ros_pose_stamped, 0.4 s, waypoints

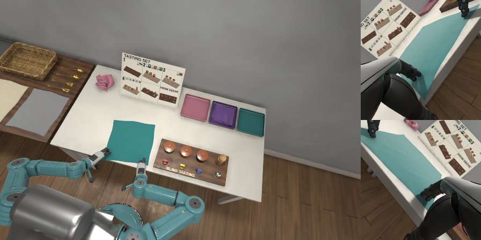R 419 -128 829, 12 3 -99, 96 25 13, 96, tips 15 -10 124, 22 104 125, 4 104 125. L 414 116 827, 13 -3 -99, -96 26 -13, 96, tips 15 11 124, 22 -104 125, 4 -104 125. Base. Camera 186 -311 2051, 46 4 -89, 26 -96 10
right_pose: {position: {x: 0.4189, y: -0.1281, z: 0.8286}, orientation: {x: 0.610, y: 0.790, z: 0.051, w: 0.039}}
right_gripper: {position: 0.0960}
right_thumb: {thumb_x: 0.0152, thumb_y: -0.0104, thumb_z: 0.1236}
right_index: {index_x: 0.0217, index_y: 0.1038, index_z: 0.1249}
right_middle: {middle_x: 0.0037, middle_y: 0.1045, middle_z: 0.1252}
left_pose: {position: {x: 0.4138, y: 0.1156, z: 0.8269}, orientation: {x: -0.607, y: 0.792, z: -0.049, w: 0.042}}
left_gripper: {position: 0.0960}
left_thumb: {thumb_x: 0.0153, thumb_y: 0.0106, thumb_z: 0.1236}
left_index: {index_x: 0.0215, index_y: -0.1042, index_z: 0.1248}
left_middle: {middle_x: 0.0045, middle_y: -0.1044, middle_z: 0.1253}
base: {forward: 0.0000, left: 0.0000, turn_left: 0.000}

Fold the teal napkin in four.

right_pose: {position: {x: 0.3992, y: -0.1280, z: 0.8177}, orientation: {x: 0.604, y: 0.782, z: 0.121, w: 0.095}}
right_thumb: {thumb_x: 0.0152, thumb_y: -0.0101, thumb_z: 0.1240}
right_index: {index_x: 0.0216, index_y: 0.1039, index_z: 0.1252}
right_middle: {middle_x: 0.0038, middle_y: 0.1047, middle_z: 0.1252}
left_pose: {position: {x: 0.3942, y: 0.1150, z: 0.8153}, orientation: {x: -0.602, y: 0.784, z: -0.119, w: 0.093}}
left_thumb: {thumb_x: 0.0153, thumb_y: 0.0107, thumb_z: 0.1236}
left_index: {index_x: 0.0214, index_y: -0.1038, index_z: 0.1243}
left_middle: {middle_x: 0.0035, middle_y: -0.1025, middle_z: 0.1262}
